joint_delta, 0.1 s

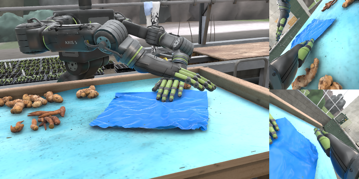R joints 87 60 -85 62 108 -46 -28, 639 -432 963, 20 7 -98, 91 36 21, 30, tips 55 104 74, 26 144 97, 4 153 102, -18 145 97, -40 123 85. L joints 76 -12 -79 37 105 -52 -51, 547 -207 871, 2 -17 -99, -7 98 -17, 30, tips 55 -104 74, 27 -144 97, 5 -153 102, -18 -145 98, -40 -123 85. Torso joints 376. Camera 843 -971 1181, -48 82 -31, 87 49 -5

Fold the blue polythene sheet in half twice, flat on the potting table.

R500499500498501499499499t499500500m500500500r500500500l500500500 L506485492477496486503485t500500501i500500500m500513513r500501500l500501501
